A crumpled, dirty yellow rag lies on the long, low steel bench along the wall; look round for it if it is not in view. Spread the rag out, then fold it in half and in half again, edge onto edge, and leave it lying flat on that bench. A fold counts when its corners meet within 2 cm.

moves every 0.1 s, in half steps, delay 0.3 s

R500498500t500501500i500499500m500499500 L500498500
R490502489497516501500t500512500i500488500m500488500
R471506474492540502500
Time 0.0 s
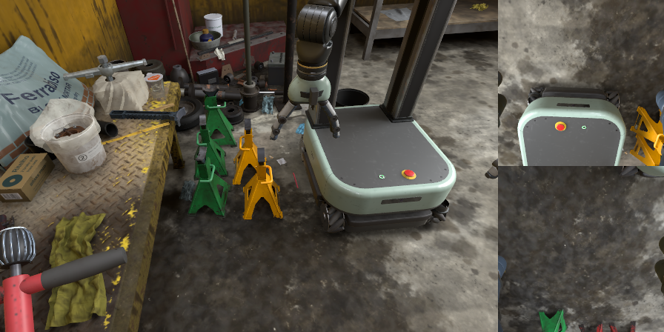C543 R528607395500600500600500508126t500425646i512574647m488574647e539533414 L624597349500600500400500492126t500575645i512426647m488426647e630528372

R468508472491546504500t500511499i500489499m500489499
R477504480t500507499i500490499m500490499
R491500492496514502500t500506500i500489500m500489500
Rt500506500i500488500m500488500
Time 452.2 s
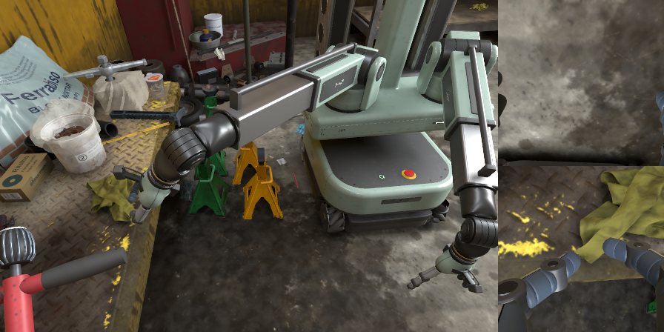C543 R429629357438578511495483598042t500491646i512526647m488574647e484584369 L624707349500600500400500492126t500575645i512426647m488426647e630638372

Rt500482500i500488498
Rt500482499i500491498
hold
Rt500493499
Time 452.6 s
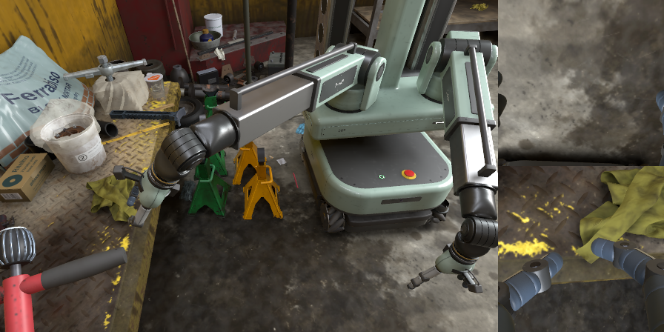C543 R429629357438578511495483598054t500473647i512515647m488574647e484584369 L624707349500600500400500492126t500575645i512426647m488426647e630638372

hold
hold
hold
R496500507499488497500
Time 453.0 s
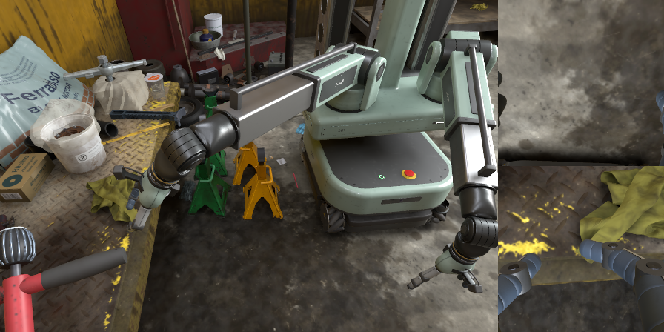C543 R429629357438578511495483598068t500456646i512507646m488574647e484584369 L624707349500600500400500492126t500575645i512426647m488426647e630638372

R489502515500474496500
R483504520501464494500
R483504520501460494500
R482504519500460493500
R482502519501460491500
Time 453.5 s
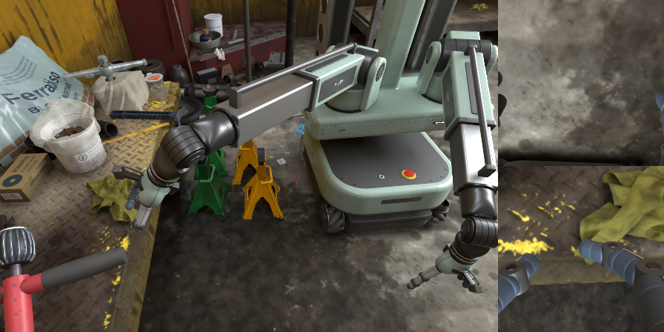C543 R429629358439579507489483598069t500454646i512506646m488574647e483584372 L624707349500600500400500492126t500575645i512426647m488426647e630638372

R482504519501460491500
R482504519501458491500
R481504521500458493500
R482502519500458493500
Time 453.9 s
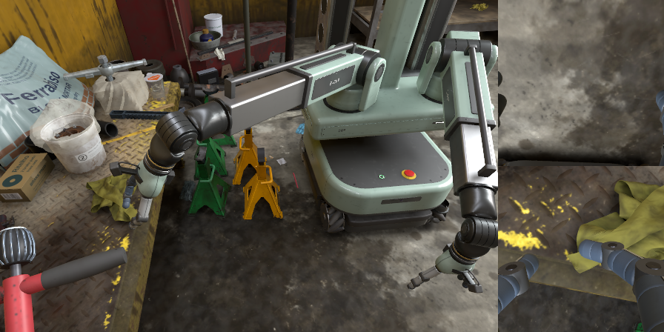C543 R426630361442581494466483593069t500454646i512506646m488574647e479584382 L624707349500600500400500492126t500575645i512426647m488426647e630638372

R482502519501460494500
R482502519501462494500
R487502514501472494500
hold
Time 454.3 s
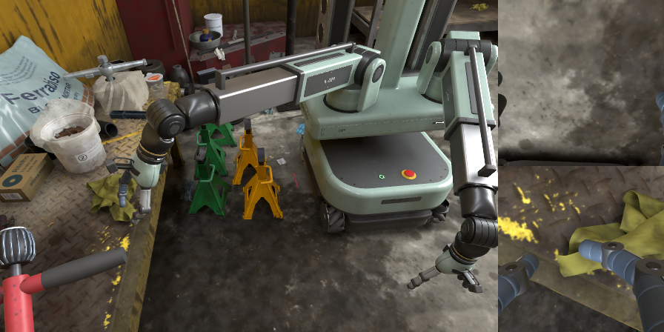C543 R423632364449584481444485582069t500454646i512506646m488574647e473584391 L624707349500600500400500492126t500575645i512426647m488426647e630638372

hold
hold
hold
R500506500
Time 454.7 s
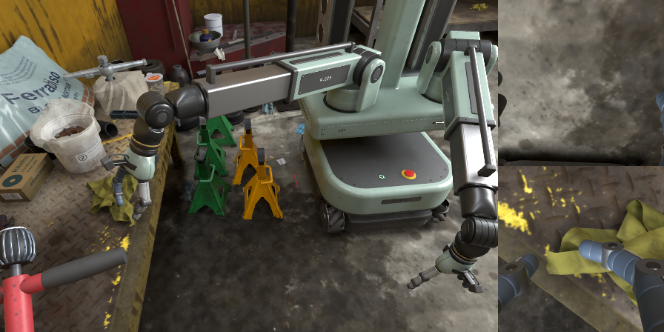C543 R420632366456586473431486571069t500454646i512506646m488574647e467583397 L624707349500600500400500492126t500575645i512426647m488426647e630638372

R502514501
R502520501
R502522501
R500522500
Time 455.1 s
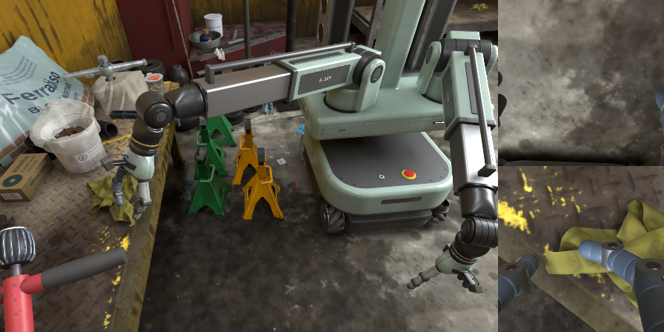C543 R420633366456586473430486570069t500454646i512506646m488574647e467584397 L624707349500600500400500492126t500575645i512426647m488426647e630638372

R500522500
hold
hold
hold
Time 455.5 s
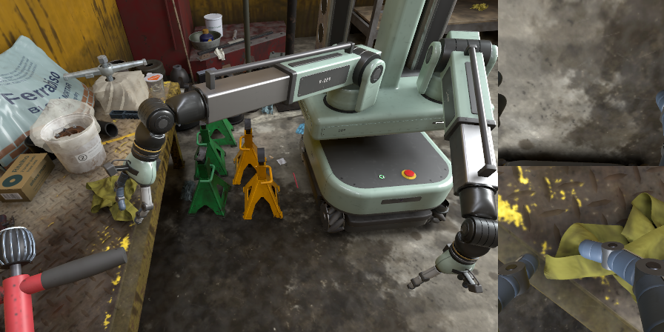C543 R420637366456586473430486570069t500454646i512506646m488574647e467587397 L624707349500600500400500492126t500575645i512426647m488426647e630638372

hold
R501490498
R502482501
R508482507
R514488513
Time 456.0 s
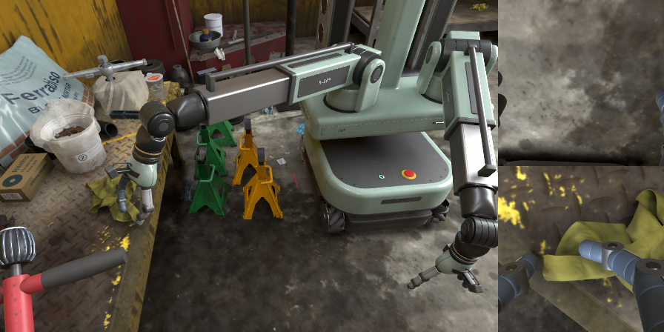C543 R420639366456586473430486570069t500454646i512506646m488574647e467589397 L624707349500600500400500492126t500575645i512426647m488426647e630638372

R514502513
R509512508
R503512502
hold
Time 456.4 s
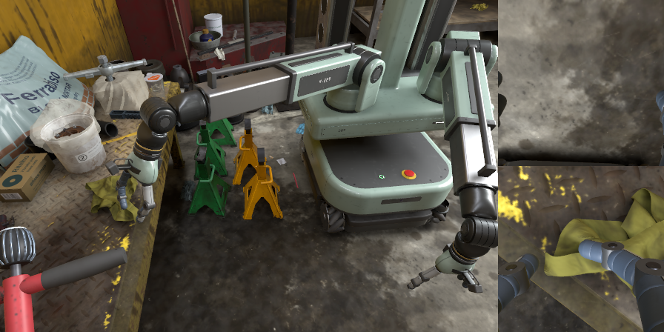C543 R421637367456586473430486570069t500454646i512506646m488574647e468587398 L624707349500600500400500492126t500575645i512426647m488426647e630638372

hold
hold
Rt500510500i500494496
Rt500518501
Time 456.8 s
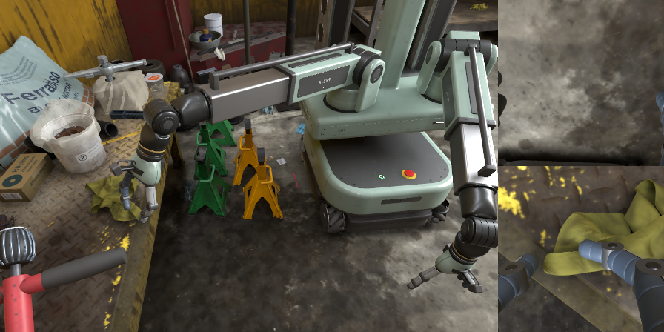C543 R422639368456586473430486570069t500454646i512506646m488574647e469588399 L624707349500600500400500492126t500575645i512426647m488426647e630638372

Rt500518501
Rt500517500
Rt500517499
Rt500517498
Rt500517497
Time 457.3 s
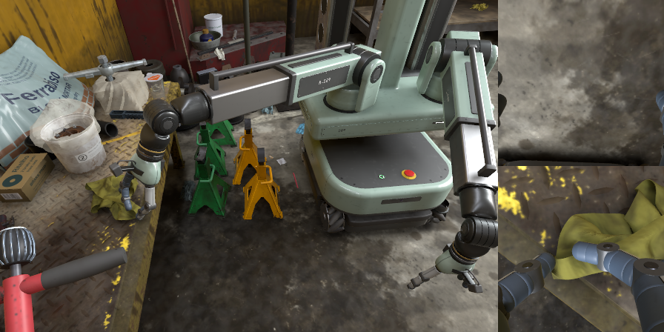C543 R422639368456586473430486570049t500471646i512501642m488574647e469589398 L624707349500600500400500492126t500575645i512426647m488426647e630638372

Rt500518496
Rt500511497
Rt500505499
Rt500501499
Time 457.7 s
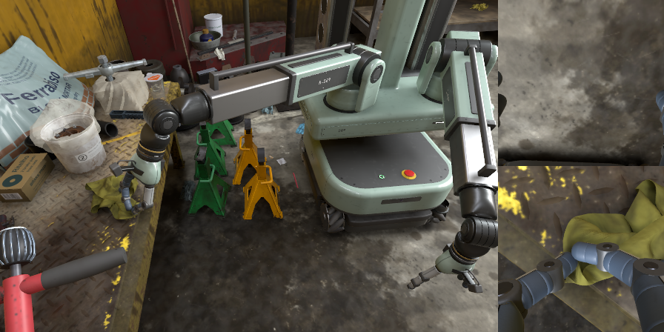C543 R422638368456586473430486570030t500491644i512501642m488574647e469588398 L624707349500600500400500492126t500575645i512426647m488426647e630638372

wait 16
R502490501
R502480501
R503468499
R505462496
R505468496
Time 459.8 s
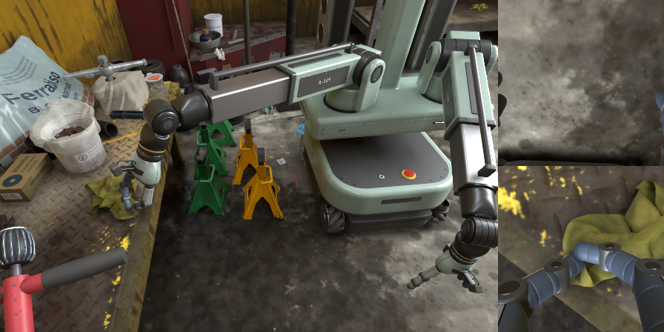C543 R422638368456586473430486570027t500494644i512503642m488574647e469588398 L624707349500600500400500492126t500575645i512426647m488426647e630638372

hold
hold
hold
hold
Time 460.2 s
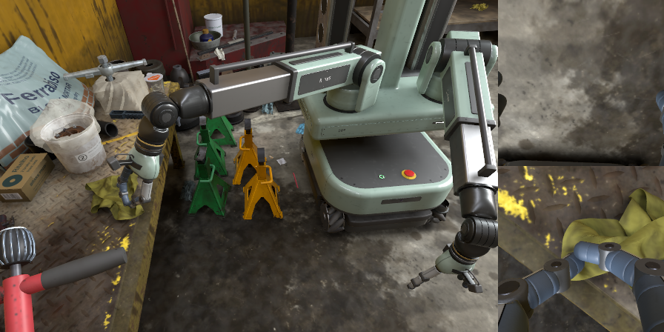C543 R423633367456586473430487570027t500494644i512503642m488574647e469584398 L624707349500600500400500492126t500575645i512426647m488426647e630638372

Rt500489502i500510504m500499499
Rt500486501i500513503m500492502
Rt500486501i500517506m500480505
Rt500485501i500516504m500480505
Rt500489501i500516503m500480504
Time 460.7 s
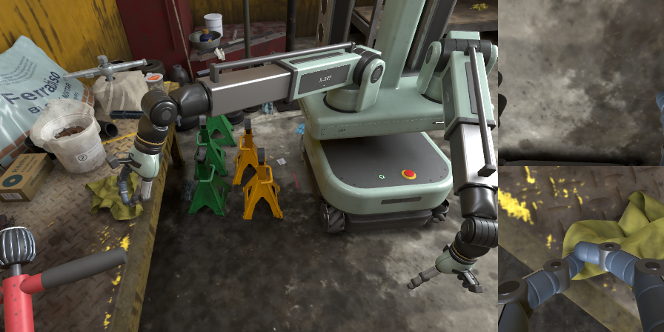C543 R423633367456586473430486570029t500493644i512503643m488573647e470583398 L624707349500600500400500492126t500575645i512426647m488426647e630638372

Rt500492500i500514501m500480502
Ri500514500m500480501
Ri500514500m500480500
Ri500513499m500480498
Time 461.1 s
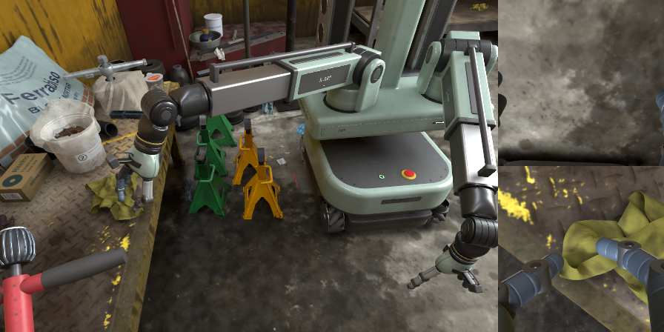C543 R423633367456586473430486570046t500475646i512523649m488553651e470583398 L624707349500600500400500492126t500575645i512426647m488426647e630638372

Ri500513498m500481497
Ri500512498m500481496
Rm500484495
Rm500489497
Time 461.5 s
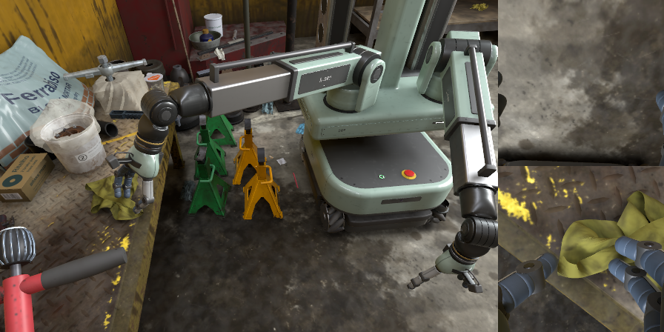C543 R423633367456586473430486570046t500471645i512539649m488530652e470583398 L624707349500600500400500492126t500575645i512426647m488426647e630638372

hold
R500496500497508501500
R497494501496522500500
R496492502493534500500
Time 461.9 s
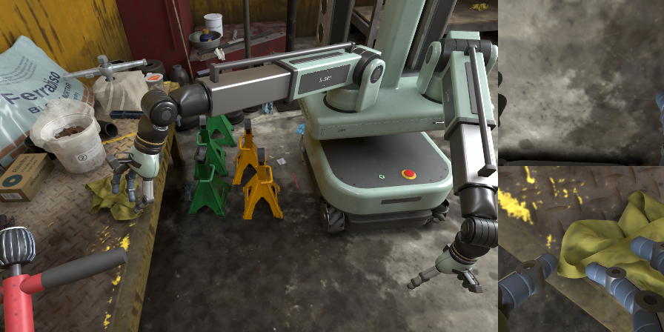C543 R423633367456586473430486570042t500471645i512550647m488510647e470583398 L624707349500600500400500492126t500575645i512426647m488426647e630638372

R496490502491540499500
R496490502489544498500
R496490502489544498500
R496492502489544498500
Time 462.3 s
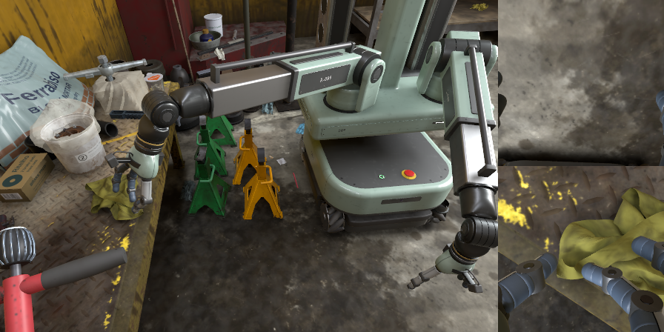C543 R422632368454585476437488577041t500471645i512551647m488508647e470583397 L624707349500600500400500492126t500575645i512426647m488426647e630638372

R496492502491544499500
R495490501491544499500
R495490501490544501500
R496492500493536500500
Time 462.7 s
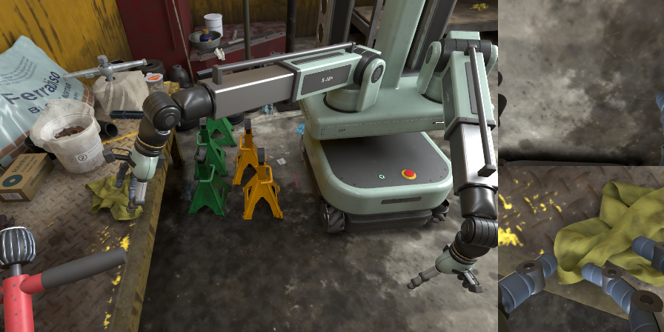C543 R421631368450585483459494591041t500471645i512551647m488508647e472583394 L624707349500600500400500492126t500575645i512426647m488426647e630638372

R499494502496522500500
R500496500497510501500
hold
hold
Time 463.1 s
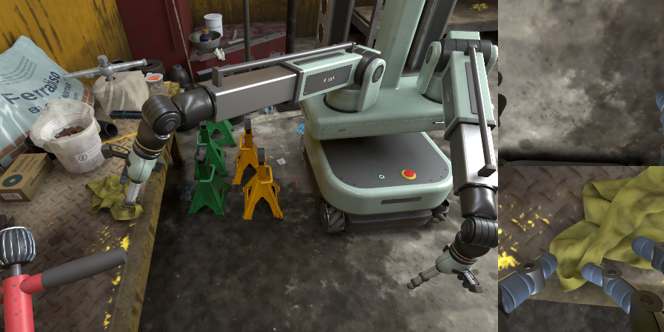C543 R420630369447584491482499598041t500471645i512551647m488508647e472582390 L624707349500600500400500492126t500575645i512426647m488426647e630638372

hold
R506502497506496501500i500494500m500516500
R513508494515494502500i500488500m500520500
R518512490521490503500i500488500
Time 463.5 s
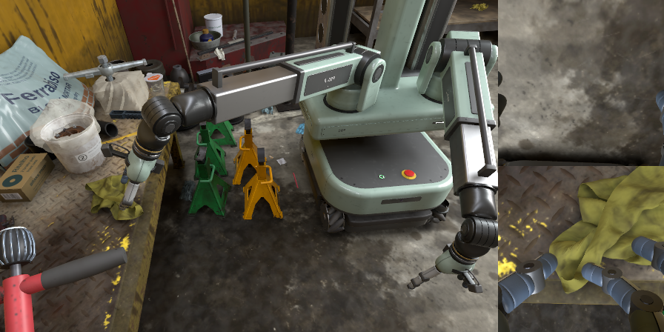C543 R420630369446584492486500599041t500471645i512551647m488508647e472582389 L624707349500600500400500492126t500575645i512426647m488426647e630638372

R518514490521490503500i500488500
R514510492514492504500i500488500
R507504495508496502500t500501500i500500499
Rt500505499i500500499m500497499
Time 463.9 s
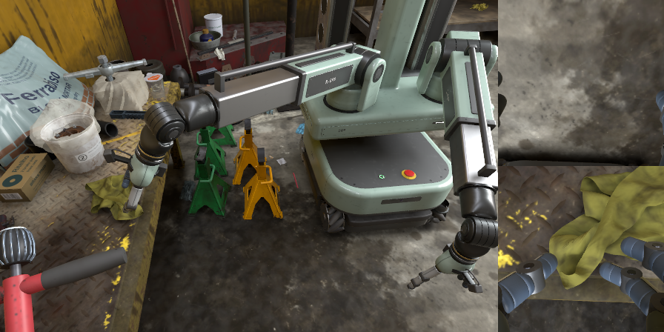C543 R422631368445584497483492598045t500471645i512540647m488525647e474583386 L624707349500600500400500492126t500575645i512426647m488426647e630638372

Rt500500501i500495500m500501500
Rt500499500i500496500m500501500
Ri500496500
Rt500500499i500500501m500500499
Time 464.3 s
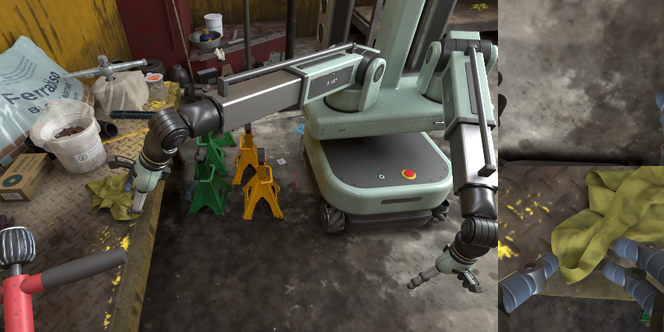C543 R423633367444583500480487597041t500473645i512536646m488526646e476585384 L624707349500600500400500492126t500575645i512426647m488426647e630638372

Rt500499500i500497500m500501500
R502502501
R502510501i500497500
R502518501
R500522500
R500522500
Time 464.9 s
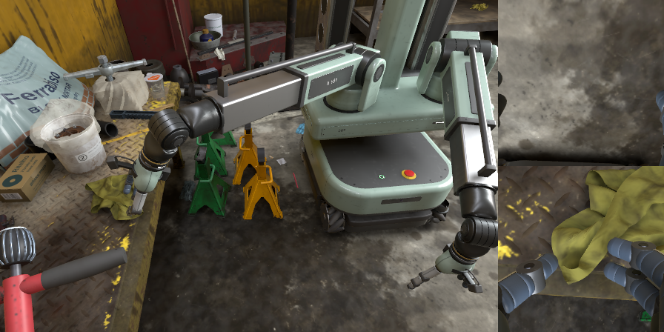C543 R423633367444583500480487597040t500471645i512530647m488528646e476585384 L624707349500600500400500492126t500575645i512426647m488426647e630638372

R500522500
R500518500
hold
R502504501
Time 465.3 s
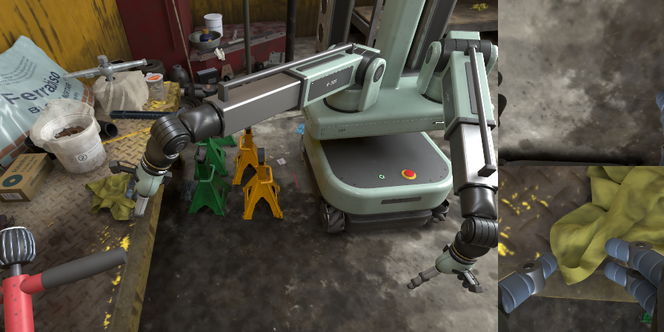C543 R423636367444583500480487597040t500471645i512528647m488528647e476588384 L624707349500600500400500492126t500575645i512426647m488426647e630638372

hold
hold
R502504501503500499500t500504500i500495500m500495500
R502504501504498500500
R502504501505496499500i500495500m500495500
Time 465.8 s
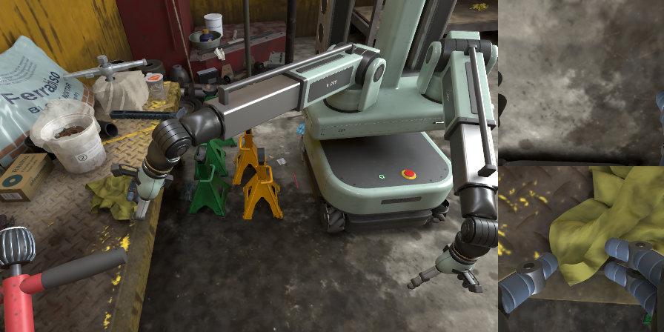C543 R423638367444583499480487597040t500471645i512528647m488528647e476590384 L624707349500600500400500492126t500575645i512426647m488426647e630638372

R500504500505494499500t500504500i500495500m500495500
R500504500507494500500t500504500i500495500m500495500
R499504502507492500500t500504500i500495500m500495500
R501504503507492500500t500504501i500495500m500495500
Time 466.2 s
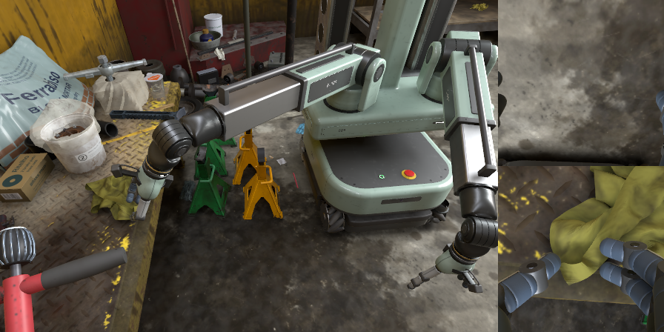C543 R423638367444583500479486597032t500474645i512523647m488523647e476590384 L624707349500600500400500492126t500575645i512426647m488426647e630638372

R501504503507492500500t500504501i500495500m500495500
R501504503510492499500t500504501i500495500m500495500
R500504500512490500500t500505500i500495500m500495500
R500504500512488500500t500505500i500495500m500495500
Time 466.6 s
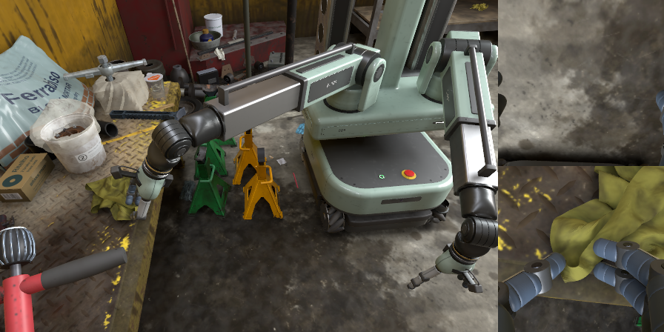C543 R423638367444583500475483595022t500479645i512518647m488518647e476590383 L624707349500600500400500492126t500575645i512426647m488426647e630638372

R500504500512486500500t500505500i500495500m500495500
R499504502514484499500t500504500i500495500m500495500
R500504500514484499500t500504501i500494500m500495500
R500504500517480498500t500504501i500494500m500494500
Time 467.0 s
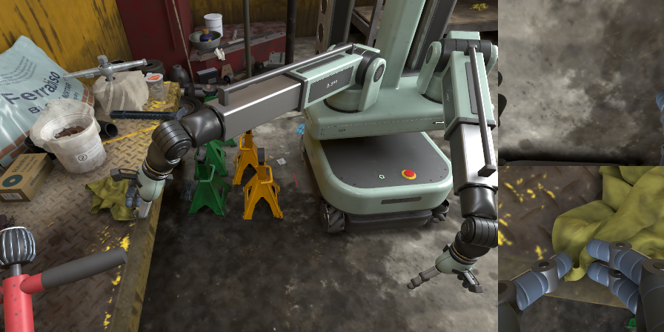C543 R423638366444583501469479593010t500485645i512512647m488512647e476590383 L624707349500600500400500492126t500575645i512426647m488426647e630638372

R501504498519478499500t500504501i500494500m500494500
R500504500519478499500t500505500i500494499m500493499
R501504498517480498500t500505500i500495500m500493499
R500504500510486499500t500506500m500493499
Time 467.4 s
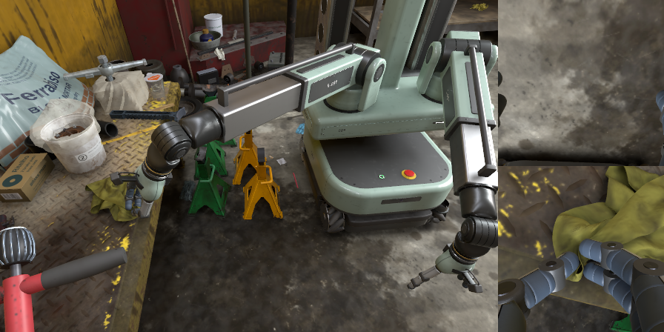C543 R423638367444583502460471587000t500490646i512506647m488509647e476590382 L624707349500600500400500492126t500575645i512426647m488426647e630638372

Rt500506499i500496499
Rt500505498i500494498m500494498
Rt500507497i500492497m500492497
hold
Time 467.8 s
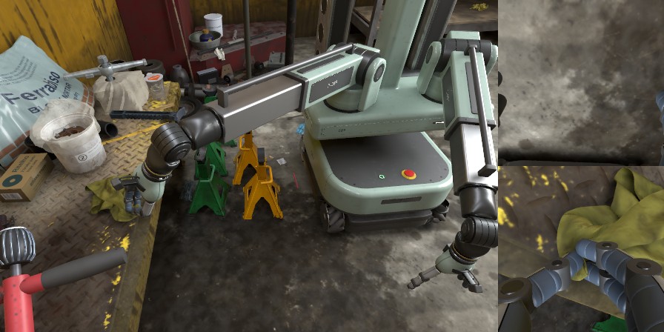C543 R423638366444583503451464580000t500494647i512504648m488506648e476590381 L624707349500600500400500492126t500575645i512426647m488426647e630638372

R500504500
Rt500511495i500490496m500490496
Rt500516492i500487493m500486493
R500502500t500517490i500485492m500484492
R500498500
R500492500
R500482500
R500470500t500514493i500489494m500487494
R500460500t500510495i500492496m500490496
R500462500t500509496i500494497m500491496
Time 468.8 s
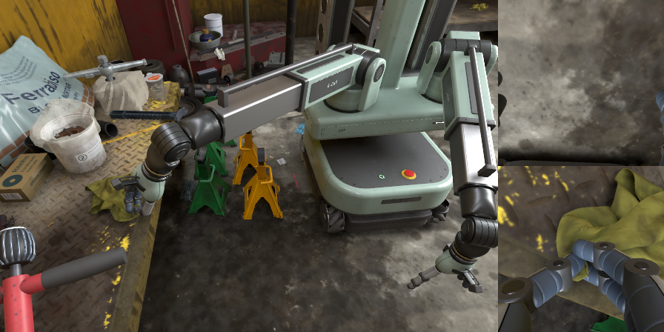C543 R423638366444583503451464579000t500495646i512501647m488505647e476590381 L624707349500600500400500492126t500575645i512426647m488426647e630638372

R502472501
R502486501
hold
hold
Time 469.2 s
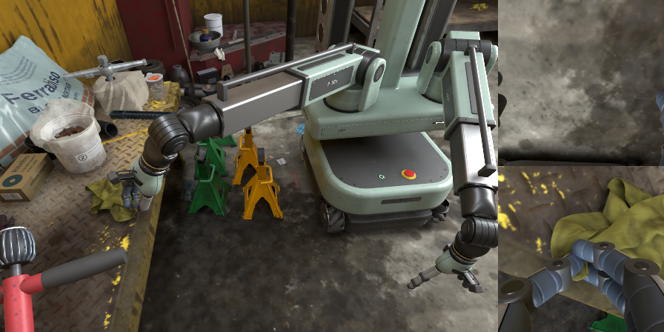C543 R423633366444583503451464579000t500494646i512501647m488505648e476585381 L624707349500600500400500492126t500575645i512426647m488426647e630638372

hold
R495472497500506500500
R490448494500512500500
R486428492500516500500
R484424491500518500500
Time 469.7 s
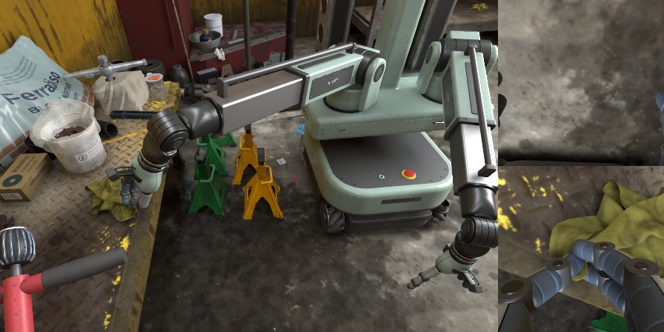C543 R423632366444583503451464579000t500494646i512501647m488505648e476584381 L624707349500600500400500492126t500575645i512426647m488426647e630638372

R485424494497520505500
R485422494491522511500
R487422495488524516500
R487422495484524519500
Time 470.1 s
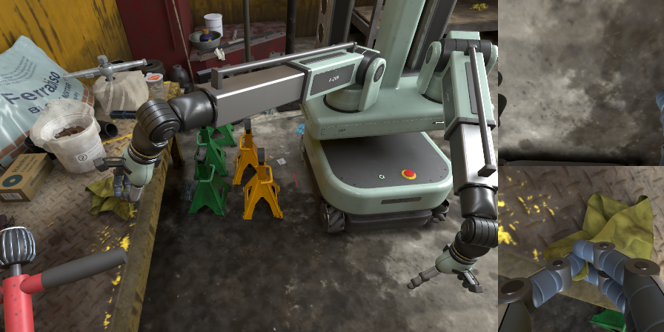C543 R421622365445583507457464583000t500494646i512501647m488505648e473576378 L624707349500600500400500492126t500575645i512426647m488426647e630638372

R487424495483524520500
R489422496481524521500
R490426494480524523500
R490430497480522523500
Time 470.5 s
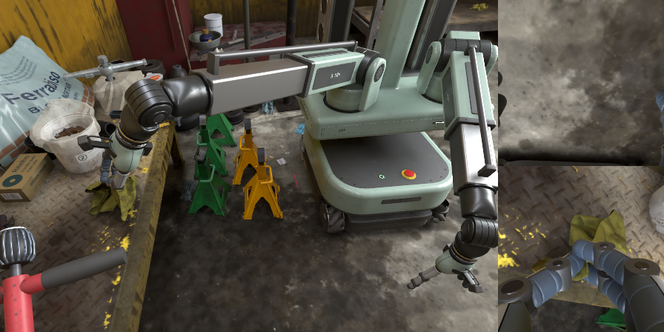C543 R419610365440579510471467590000t500494646i512501647m488505648e473567375 L624707349500600500400500492126t500575645i512426647m488426647e630638372

R491440495482518519500i500493497
R494450499484514516500
R497466498
R498482499494504506500
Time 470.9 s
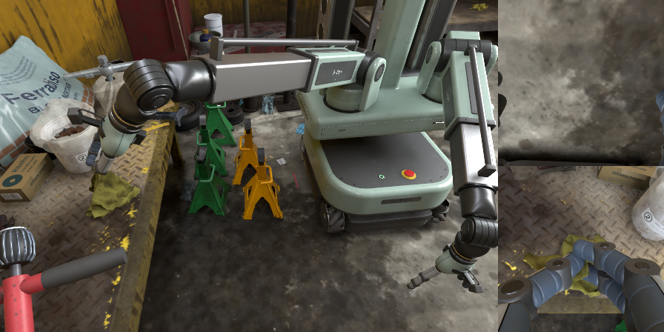C543 R416597364432573510487475596000t500494646i512501647m488505648e475560374 L624707349500600500400500492126t500575645i512426647m488426647e630638372

hold
hold
R502498501
hold
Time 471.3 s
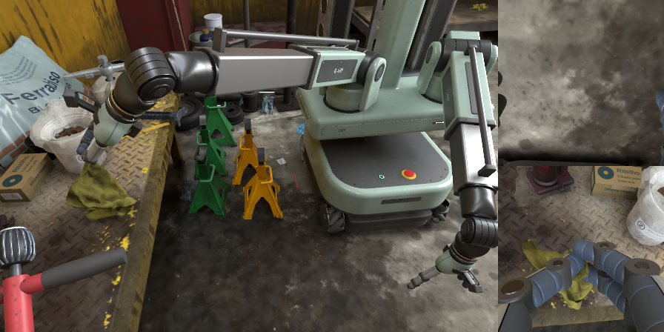C543 R415591363428569509495481598000t500494646i512501647m488505648e476557374 L624707349500600500400500492126t500575645i512426647m488426647e630638372

hold
hold
hold
hold
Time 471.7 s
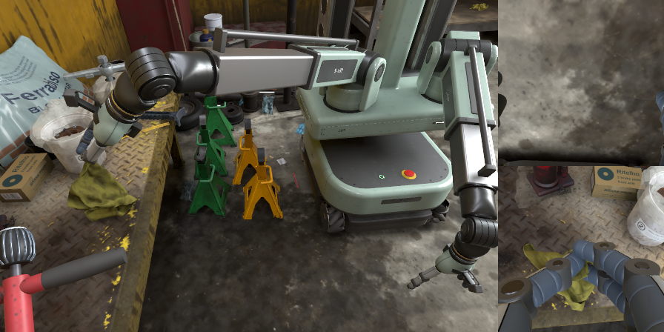C543 R415591363427568509495482598000t500494646i512501647m488505648e477557374 L624707349500600500400500492126t500575645i512426647m488426647e630638372

hold
hold
R503478490497500505500
R507458481491500511500
